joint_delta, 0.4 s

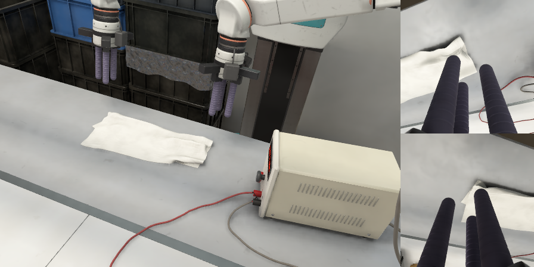R joints 124 94 51 124 -72 -94 -4, 478 -445 115, 19 0 -98, -88 44 -17, 30. L joints 105 10 71 108 -67 -85 116, 487 -99 115, 19 0 -98, 9 100 1, 30. Torso joints 684. Camera 1153 67 569, -75 -24 -62, -36 93 8

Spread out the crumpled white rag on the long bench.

R446380454406425689292490 L412479502363422507250490
